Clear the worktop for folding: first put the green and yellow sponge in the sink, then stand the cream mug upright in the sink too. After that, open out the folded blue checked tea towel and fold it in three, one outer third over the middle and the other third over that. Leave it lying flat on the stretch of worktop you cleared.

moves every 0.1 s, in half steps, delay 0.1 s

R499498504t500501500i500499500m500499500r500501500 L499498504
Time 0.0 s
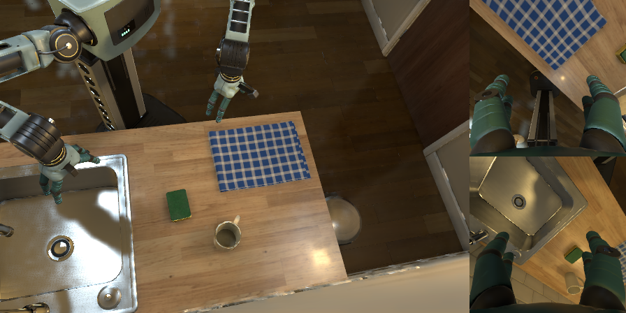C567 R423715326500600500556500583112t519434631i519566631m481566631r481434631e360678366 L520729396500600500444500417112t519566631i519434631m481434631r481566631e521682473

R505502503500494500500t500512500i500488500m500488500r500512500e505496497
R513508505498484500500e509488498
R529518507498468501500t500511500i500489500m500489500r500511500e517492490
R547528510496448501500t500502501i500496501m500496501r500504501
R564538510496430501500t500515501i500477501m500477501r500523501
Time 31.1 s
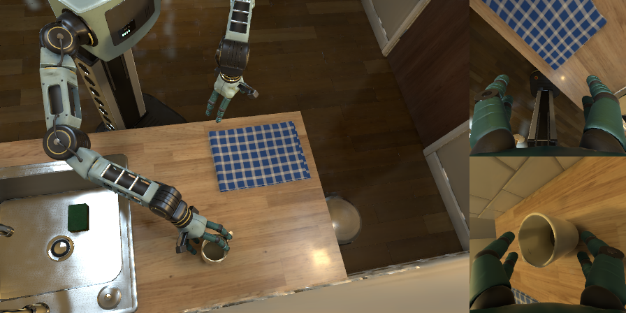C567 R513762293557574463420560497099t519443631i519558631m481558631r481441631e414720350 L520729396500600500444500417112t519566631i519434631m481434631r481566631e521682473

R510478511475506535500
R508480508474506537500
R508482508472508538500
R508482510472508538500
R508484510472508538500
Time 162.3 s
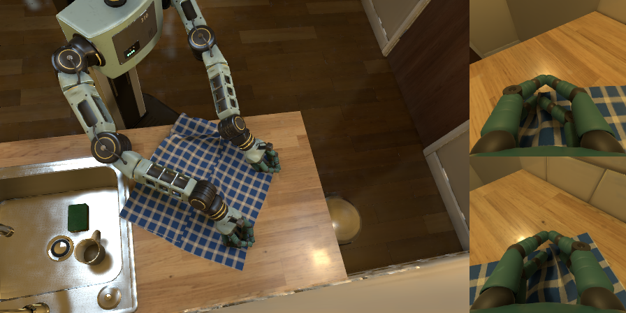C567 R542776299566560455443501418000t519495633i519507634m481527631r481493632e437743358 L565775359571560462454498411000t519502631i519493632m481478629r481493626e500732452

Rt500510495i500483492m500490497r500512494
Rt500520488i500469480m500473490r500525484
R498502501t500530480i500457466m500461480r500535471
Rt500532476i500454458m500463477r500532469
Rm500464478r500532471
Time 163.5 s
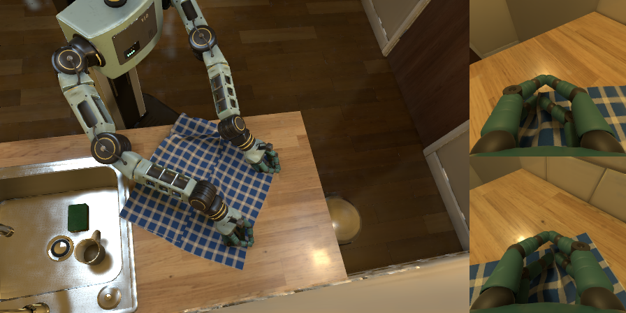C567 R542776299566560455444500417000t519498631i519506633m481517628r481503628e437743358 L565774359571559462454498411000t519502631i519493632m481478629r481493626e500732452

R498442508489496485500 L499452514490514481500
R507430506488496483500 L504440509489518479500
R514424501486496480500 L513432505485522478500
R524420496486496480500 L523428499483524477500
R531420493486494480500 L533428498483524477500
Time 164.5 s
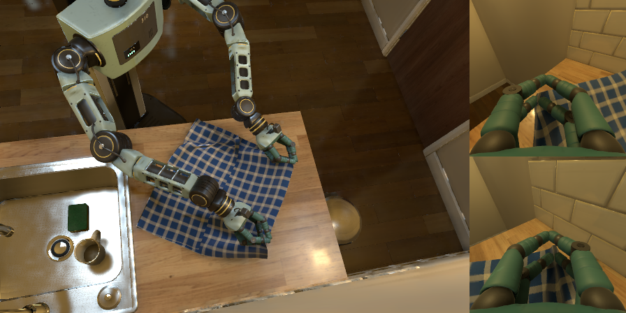C567 R552749297582531451449500414000t519498631i519506633m481517628r481503628e437739358 L574749357571527435433499426000t519502631i519493632m481478629r481493626e519719467

R528466495490498483500 L528470497487508486500
R515480499 L515482499
R504488501
L499494504
hold
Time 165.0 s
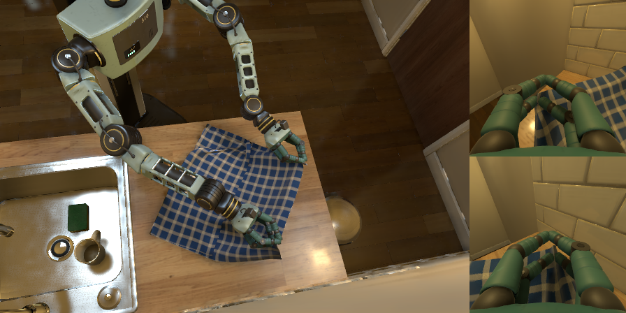C567 R557743295585521451450500413000t519498631i519506633m481517628r481503628e444736362 L579744356570518430429499429000t519502631i519493632m481478629r481493626e520720467

hold
L499498504500502500500
hold
R496498507
L499498506
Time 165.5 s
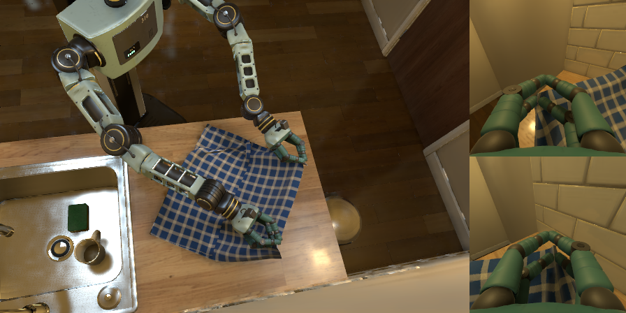C567 R557744295585521451450500413000t519498631i519506633m481517628r481503628e445736362 L579744356569517430429499430000t519502631i519493632m481478629r481493626e520720467

hold
hold
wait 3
L500498502
hold
hold
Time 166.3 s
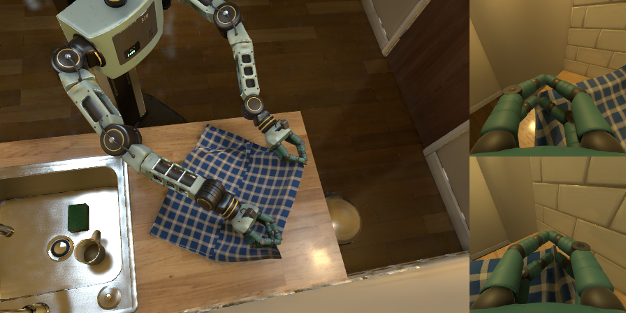C567 R557744295585521451450500413000t519498631i519506633m481517628r481503628e444736362 L579744356569517430429499430000t519502631i519493632m481478629r481493626e520720468

hold
L499496506
hold
hold
hold
hold
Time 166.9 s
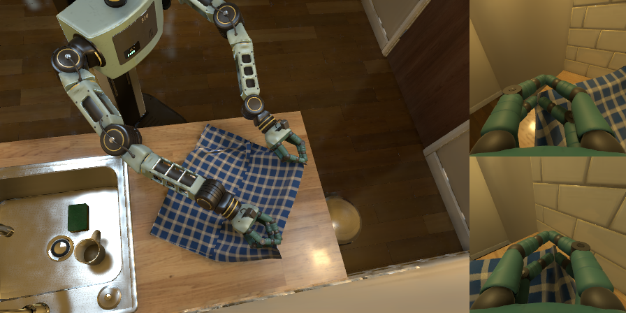C567 R557744295585521451450500413000t519498631i519506633m481517628r481503628e444736362 L579743356569517430429499430000t519502631i519493632m481478629r481493626e520720467

hold
hold
hold
hold
hold
hold
hold
hold
hold
hold
hold
hold
hold
hold
hold
hold
hold
Rr500531471
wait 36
R496494507 L499496504
R496484507e501488502 L499486504e497496495
R496466507e501474502 L497468503e497480495
R496450507e503460503 L497452505e499466498
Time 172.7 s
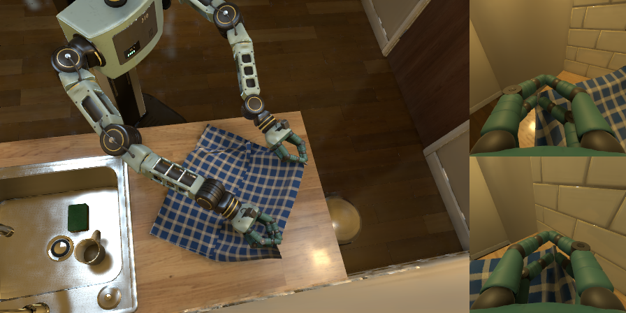C567 R557742295585521451450500413000t519498631i519506633m481517628r481503628e444735362 L579742356569518430429499430000t519502631i519493632m481478629r481493626e520720467

R496444507e503454503 L497446505e499458496
R496450507e505454505 L499450506e497460495
R496466507e503460505 L499466504e496468493
hold
hold
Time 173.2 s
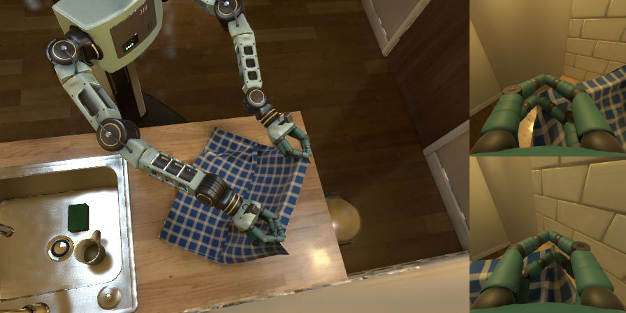C567 R557733295585521451450500413000t519498631i519506633m481517628r481503628e444727362 L579733356569517430429499430000t519502631i519493632m481478629r481493626e520711468

hold
hold
hold
hold
hold
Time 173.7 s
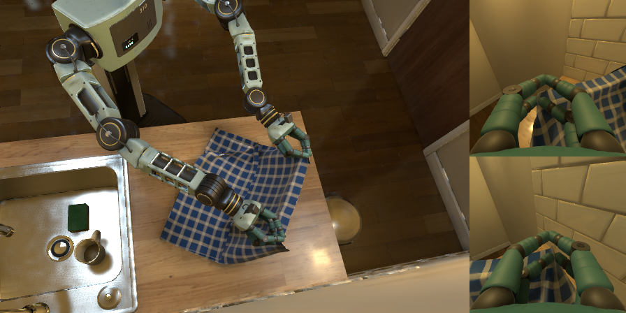C567 R557733295585521451450500413000t519498631i519506633m481517628r481503628e444726362 L579733355569518430429499430000t519502631i519493632m481478629r481493626e520710467

L499498506
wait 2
R483496512 L485496511498496500500
R467494517499500498500 L468494515499494498500
R442492527 L440492524499490498500
R421492534499498498500 L422492532497486495500e505466512
R408496539499498498500 L406498537497482495500e495460503
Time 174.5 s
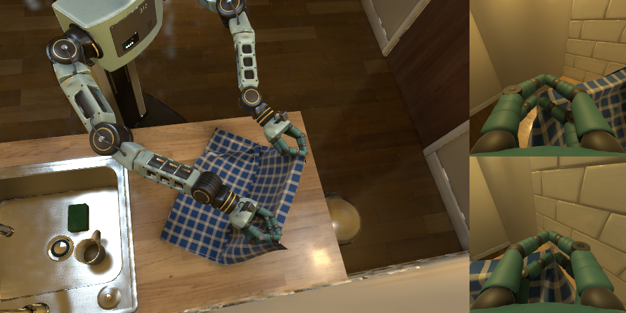C567 R553733297585520451450500413000t519498631i519506633m481517628r481503628e437729358 L575733357571516432431499428000t519502631i519493632m481478629r481493626e521709469

R402500539499498498500 L404502540497480495500e483454492
R402506539499498498500 L402510539497480495500e479464486
R404512538497496497500 L404512538497480495500e476474482
R406518538 L404518538497482495500e468478471
R408524537499496498500 L404524536497482495500e461482466
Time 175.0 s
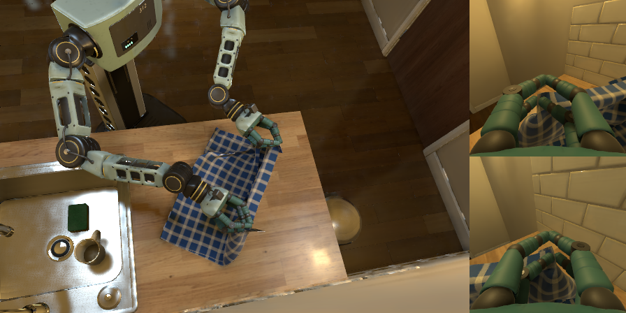C567 R533733304585518451450500413000t519498631i519506633m481517628r481503628e414738351 L555733364580512441440500420000t519502631i519493632m481478629r481493626e519700469

R410530537499498498500 L404532536497480495500e460498461
R413538536499498498500 L407538535497480495500
R417544537499498498500e411522519 L411546536497482495500
R419550536499496498500e419546536 L413550534497484495500
R423556535e432572551 L418558531
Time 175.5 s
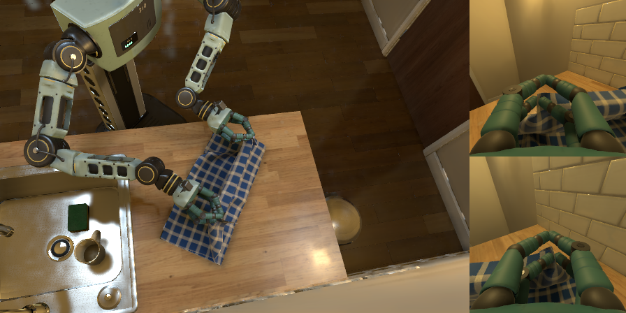C567 R515740311586516452452500412000t519498631i519506633m481517628r481503628e392740352 L536740371587508451450500413000t519502631i519493632m481478629r481493626e513699462

R427560527e439578561 L425560529499492496500
R439554520e453568558 L438556524499494498500
R453542513499502498500 L456542520499496498500
R471526507 L474526512
hold
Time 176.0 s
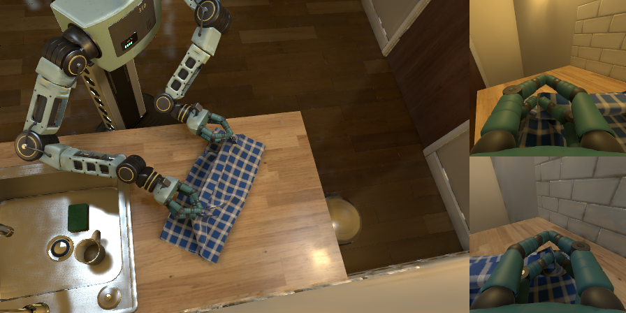C567 R501751316587515454453500412000t519498631i519506633m481517628r481503628e380753363 L522751377589505456455500410000t519502631i519493632m481478629r481493626e507707456

R495504503
hold
L499498504
hold
hold
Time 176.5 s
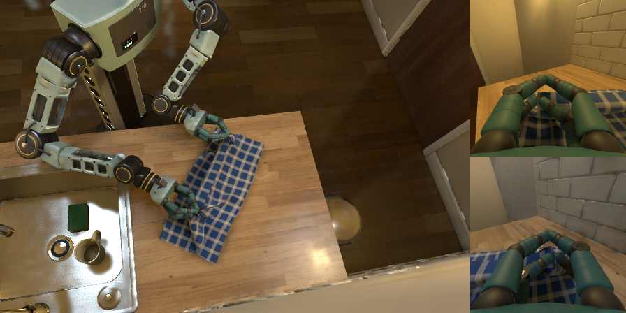C567 R499753316587514453453500412000t519498631i519506633m481517628r481503628e379755365 L520753377590505456456500410000t519502631i519493632m481478629r481493626e506708455

hold
R503498503
R504498501
hold
hold
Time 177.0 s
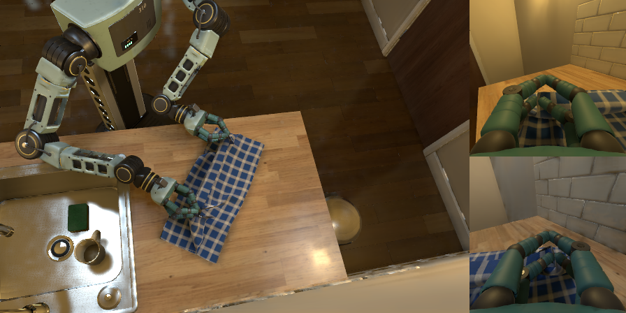C567 R500753316587514453453500412000t519498631i519506633m481517628r481503628e379755365 L520753377590505456456500410000t519502631i519493632m481478629r481493626e506708456

hold
hold
hold
hold
hold
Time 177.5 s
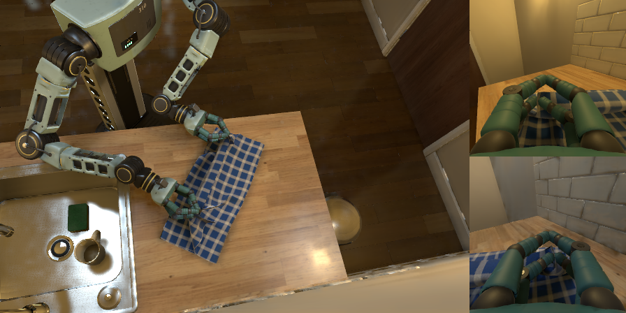C567 R500753316587514453453500412000t519498631i519506633m481517628r481503628e379755364 L520753377590505456456500410000t519502631i519493632m481478629r481493626e506708456

hold
hold
hold
hold
hold
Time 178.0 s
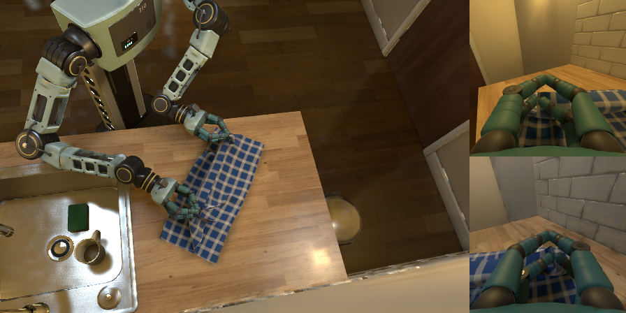C567 R500753316587514453453500412000t519498631i519506633m481517628r481503628e379755364 L520753377590505456456500410000t519502631i519493632m481478629r481493626e506708456

hold
R490510506501500504500e495504505 L492510506
R479522509502500507500e488510514 L484522508
R468540513506500510500e478514523 L472540512
R459550515507500512500e472516530 L468554515501500502500
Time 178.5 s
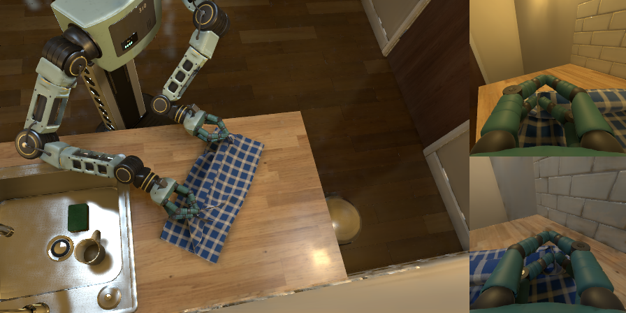C567 R499754316587516453453500412000t519498631i519506633m481517628r481503628e378756365 L520754378590505456456500410000t519502631i519493632m481478629r481493626e505709455

R457558514509500515500e472516530 L467560517501500504500
R460558513508500516500e477514527 L471560516502500507500
R468550511506500516500e483510520 L478552513502500507500
R477538509505500512500e488506514 L483540510504500507500
R486524507e494502507
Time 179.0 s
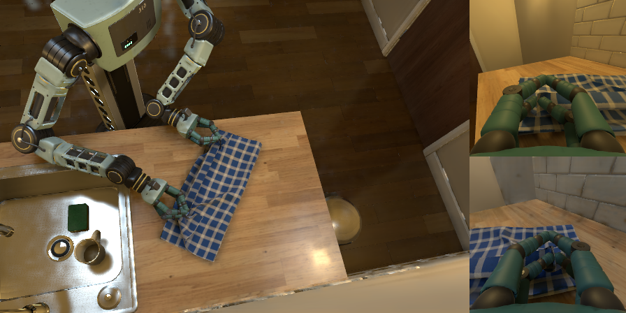C567 R491766319585527455453500412000t519498631i519506633m481517628r481503628e373759371 L513766380589508456456500410000t519502631i519493632m481478629r481493626e502716453

R493510504501500504500e500502502 L497510505
Re502500500
R500498502
hold
hold
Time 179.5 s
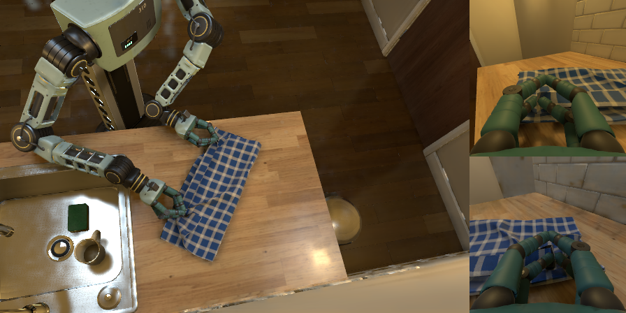C567 R489769319584531455453500412000t519498631i519506633m481517628r481503628e372759373 L512769380589510456456500410000t519502631i519493632m481478629r481493626e502718453

hold
R504494501 L504494501
R511488499 L511488499
R517482496 L519482497
R522476495 L526478494
R522478495 L526478496
